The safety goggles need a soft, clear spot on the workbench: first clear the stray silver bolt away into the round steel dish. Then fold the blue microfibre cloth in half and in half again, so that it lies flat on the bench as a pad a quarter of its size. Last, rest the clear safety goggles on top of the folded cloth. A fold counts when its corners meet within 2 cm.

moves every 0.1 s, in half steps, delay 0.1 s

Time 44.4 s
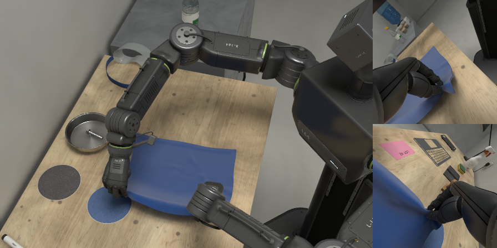C549 R457772423500600500482500402000t511531605i518543606m502543606r490538603l477540592e499714508 L518772412500600500482500402000t512467605i520457606m504456606r489462603l476460591e573725349

hold
R510488538e506488531 L510488538501500504500
R516476576500502500500 L518478575500502510500
R520468606 L523470604500502513500
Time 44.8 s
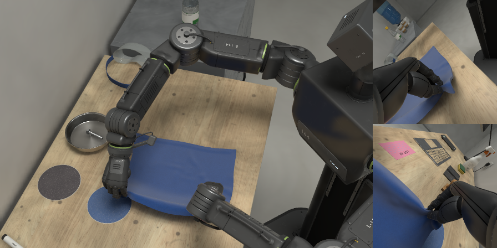C549 R458772426500600500482500402000t511531605i518543606m502543606r490538603l477540592e500712513 L518772415499600501482500402000t512467605i520457606m504456606r489462603l476460591e572723350

R524470616 L525470613501502514500
R522480615 L524478611503502513500
R522492610 L524492608504502515500
R521506605 L525508603504500515500
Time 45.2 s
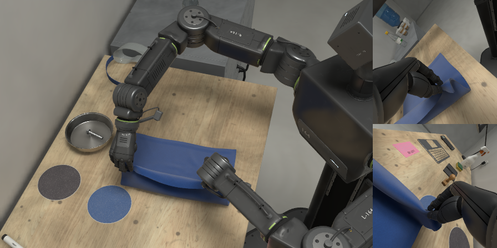C549 R461768443499600500481499402000t511531605i518543606m502543606r490538603l477540592e505712527 L521768432492600500481499402000t512467605i520457606m504456606r489462603l476460591e568721355

R523518601500500500500 L525520600504500515500e467498546
R522530600 L524532596504500512500e467496552
R522540592 L523540588504500512500e468500553
R518544578 L522546574503500510500e473512547
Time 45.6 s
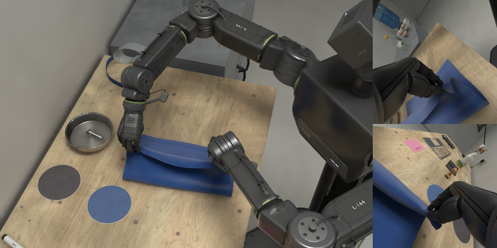C549 R464771464499600499481499402000t511531605i518543606m502543606r490538603l477540592e516718545 L525771452483599502481499402000t512467605i520457606m504456606r489462603l476460591e561720365

R513544559 L517544558e478518540
R510546545 L513546543e482520535
R508548539e511514511 L513548536e485526532
R507548538 L513550533e488540530
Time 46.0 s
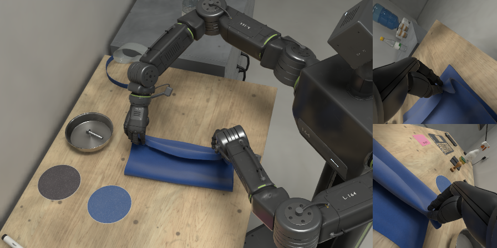C549 R466778473499600499481499402000t511531605i518543606m502543606r490538603l477540592e519720549 L527778462480598503481499402000t512467605i520457606m504456606r489462603l476460591e558722371

R507546535 L513546533e491550527
R506534523 L510532523e495540519
R504516512503500500500 Le499526508
L504504502
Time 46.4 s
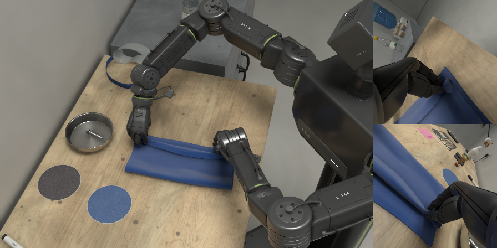C549 R467787480499600499481499402000t511531605i518543606m502543606r490538603l477540592e522722551 L529787467480598503481499402000t512467605i520457606m504456606r489462603l476460591e556729375

hold
hold
hold
hold
hold
